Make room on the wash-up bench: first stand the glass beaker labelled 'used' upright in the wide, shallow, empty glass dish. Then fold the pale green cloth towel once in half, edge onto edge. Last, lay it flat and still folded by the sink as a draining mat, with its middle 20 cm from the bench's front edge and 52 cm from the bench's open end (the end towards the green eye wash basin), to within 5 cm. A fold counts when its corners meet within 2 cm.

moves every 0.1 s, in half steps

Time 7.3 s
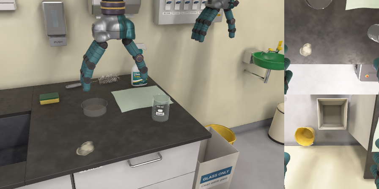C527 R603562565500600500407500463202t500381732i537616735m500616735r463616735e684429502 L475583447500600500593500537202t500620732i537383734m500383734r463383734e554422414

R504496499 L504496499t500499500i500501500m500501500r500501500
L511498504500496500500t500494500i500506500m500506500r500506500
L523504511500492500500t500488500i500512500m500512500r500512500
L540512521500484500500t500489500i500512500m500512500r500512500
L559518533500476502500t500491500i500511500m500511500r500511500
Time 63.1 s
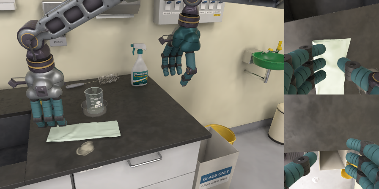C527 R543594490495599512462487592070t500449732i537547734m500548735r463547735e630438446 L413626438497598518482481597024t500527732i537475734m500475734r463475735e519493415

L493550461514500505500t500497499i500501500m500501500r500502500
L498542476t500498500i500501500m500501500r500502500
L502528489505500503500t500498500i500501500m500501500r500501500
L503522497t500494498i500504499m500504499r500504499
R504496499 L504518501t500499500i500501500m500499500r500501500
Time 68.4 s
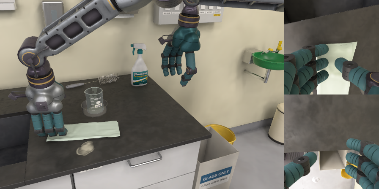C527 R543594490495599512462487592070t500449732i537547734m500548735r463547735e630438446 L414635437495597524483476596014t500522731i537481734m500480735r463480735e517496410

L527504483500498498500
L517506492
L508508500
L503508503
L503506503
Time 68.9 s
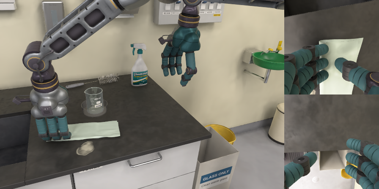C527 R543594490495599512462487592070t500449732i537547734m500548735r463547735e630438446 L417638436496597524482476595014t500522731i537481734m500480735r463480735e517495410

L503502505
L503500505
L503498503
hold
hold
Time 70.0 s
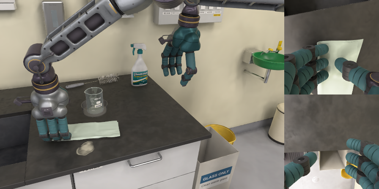C527 R543594490495599512462487592070t500449732i537547734m500548735r463547735e630438446 L416640437496597524482476595014t500522731i537481734m500480735r463480734e517498411

L505504503
Li500499500
L504502501m500499500
Li500498501
hold
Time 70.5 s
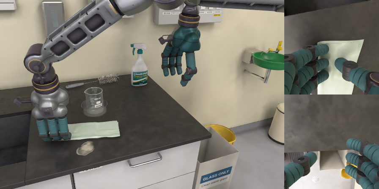C527 R543594490495599512462487592070t500449732i537547734m500548735r463547735e629438446 L416640438496597523482476596013t500522731i537481734m500481734r463481734e517499411

Lr500499501
hold
Li500497502m500498501
hold
Lm500498501r500498501
L504494501m500498501
L505490503
L505484505
L505472503m500501500r500501500
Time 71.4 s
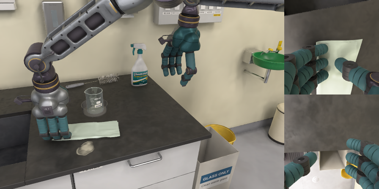C527 R543594490495599512462487592070t500449732i537547734m500548735r463547735e630438446 L416639439496597524482476595015t500522731i537479736m500479735r463480735e517498412

L504464501i500500499
L504462499i500501499
L504474499
hold
hold
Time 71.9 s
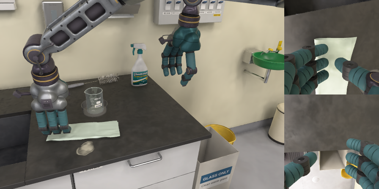C527 R543594490495599512462487592070t500449732i537547734m500548735r463547735e630438446 L416633439496597524482476595014t500522731i537479735m500480735r463481735e518492412

hold
hold
L503476497t500506501i500495500m500494500r500494500
L503456493t500512501i500489500m500489500r500488500
L500426490t500516501i500484500m500484500r500484500
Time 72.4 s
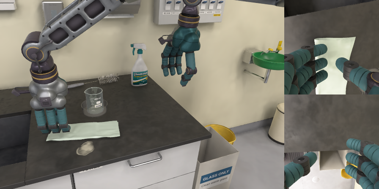C527 R543594490495599512462487592070t500449732i537547734m500548735r463547735e630438446 L416630438496597524482476595023t500527732i537475735m500475735r463476735e518489412

L499410486t500518500i500483500m500482500r500482500
L497400486i500487500
L499404486
L499426488500502498500
L500450490
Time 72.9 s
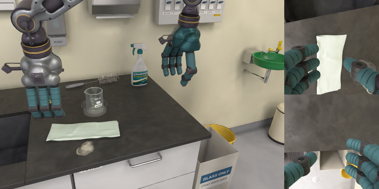C527 R543594490495599512462487592070t500449732i537547734m500548735r463547735e630438446 L415607435495597524483476595058t500544732i537457735m500458735r463458735e521474410

L501478496t500501500
hold
L504496499
hold
hold
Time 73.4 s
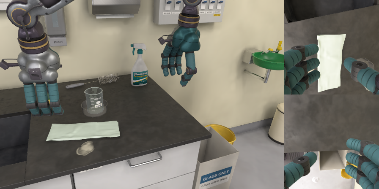C527 R543594490495599512462487592070t500449732i537547734m500548735r463547735e630438446 L414605435496597524483476596059t500545732i537457735m500458735r463458735e521474410

hold
hold
hold
hold
hold
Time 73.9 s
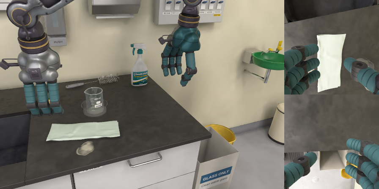C527 R543594490495599512462487592070t500449732i537547734m500548735r463547735e630438446 L414605435496597524483476596059t500545732i537457735m500458735r463458735e521474410

hold
hold
hold
hold
hold
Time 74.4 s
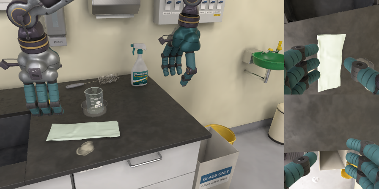C527 R543594490495599512462487592070t500449732i537547734m500548735r463547735e630438446 L414605435496597524483476596059t500545732i537457735m500458735r463458735e521474410

done
